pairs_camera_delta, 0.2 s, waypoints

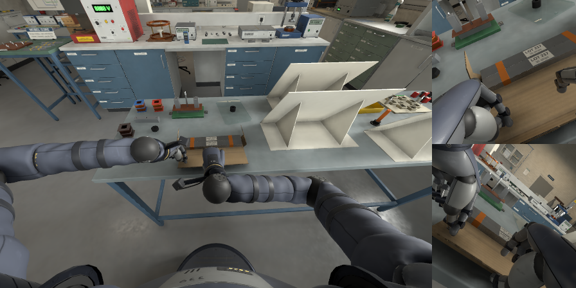R -29 71 583, -4 29 95, -8 -95 29, 18, tips 16 24 125, 15 69 125, 7 44 74, -10 40 66, -21 39 60. L -130 71 607, 31 67 67, 9 69 -72, 0, tips 10 -54 117, 20 -38 117, 7 -47 61, -10 -44 54, -23 -43 49. Base. Head 0 49. Camera 518, 0 -66 -75

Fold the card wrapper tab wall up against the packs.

R: position x=+0 y=-3 z=+2 rotation rx=-0.1 ry=+0.1 rz=+0.0 grip=-15 thumb thumb_x=-2 thumb_y=+13 thumb_z=-3 index index_x=-1 index_y=+0 index_z=+0 middle middle_x=+0 middle_y=+0 middle_z=-1 ring ring_x=+0 ring_y=+0 ring_z=+0 little little_x=+0 little_y=+0 little_z=-1 | L: position x=-2 y=+7 z=+8 rotation rx=-0.7 ry=-0.1 rz=-0.1 thumb thumb_x=+0 thumb_y=+14 thumb_z=+8 index index_x=+3 index_y=-13 index_z=+5 middle middle_x=+0 middle_y=+1 middle_z=+1 ring ring_x=+0 ring_y=+0 ring_z=+1 little little_x=+1 little_y=+1 little_z=+0 | base forward=+0 left=+0 turn_left=+0.0
